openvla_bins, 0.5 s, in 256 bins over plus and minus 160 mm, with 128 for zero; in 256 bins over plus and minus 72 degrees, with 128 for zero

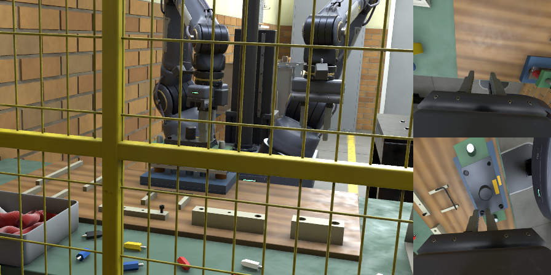R -1 -3 1215, -4 98 20, 50 -15 85, 16. L 238 -8 1148, -4 98 20, -97 -9 25, 37. Base. Camera 376, 4 -98 -20

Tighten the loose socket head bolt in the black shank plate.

128 128 128 132 27 107 36 128 128 128 128 128 128 85 128 128 128
